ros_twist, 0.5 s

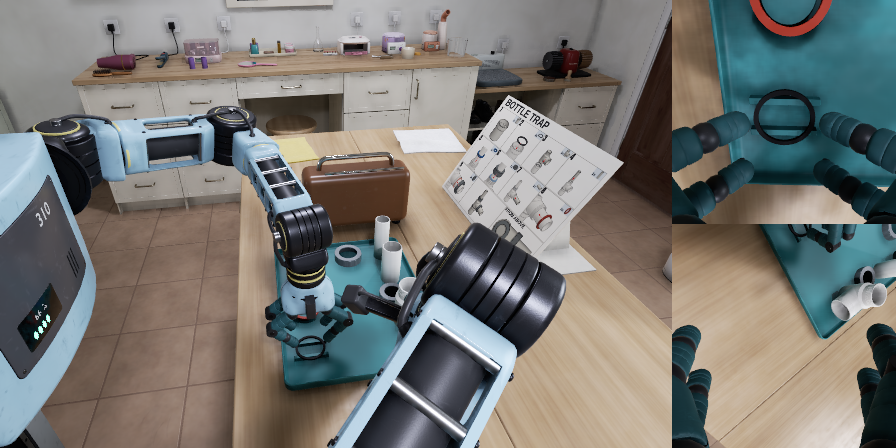R 524 -124 224, -1 47 -88, 47 78 41, 112, tips 19 -66 131, 19 66 131, -19 66 131, -19 -66 131. L 424 88 42, 0 0 -100, 100 4 0, 41, tips 19 29 113, 19 -28 113, -19 -28 113, -19 28 113. Base. Camera 398 -419 608, 12 83 -55, 99 -15 -1

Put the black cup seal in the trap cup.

right_twist: {linear: {x: -0.024, y: -0.007, z: -0.029}, angular: {x: 0.36, y: 0.21, z: -0.30}}
right_gripper: {position: 0.112}
right_thumb: {thumb_x: 0.000, thumb_y: 0.000, thumb_z: 0.000}
right_index: {index_x: 0.000, index_y: 0.000, index_z: 0.000}
right_middle: {middle_x: 0.000, middle_y: 0.000, middle_z: 0.000}
right_ring: {ring_x: 0.000, ring_y: 0.000, ring_z: 0.000}
left_twist: {linear: {x: 0.004, y: -0.002, z: -0.078}, angular: {x: 0.00, y: 0.00, z: 0.00}}
left_gripper: {position: 0.041}
left_thumb: {thumb_x: 0.000, thumb_y: 0.000, thumb_z: 0.000}
left_index: {index_x: 0.000, index_y: 0.000, index_z: 0.000}
left_middle: {middle_x: 0.000, middle_y: 0.000, middle_z: 0.000}
left_ring: {ring_x: 0.000, ring_y: 0.000, ring_z: 0.000}
cmd_vel: {linear: {x: 0.000, y: 0.000}, angular: {z: 0.000}}
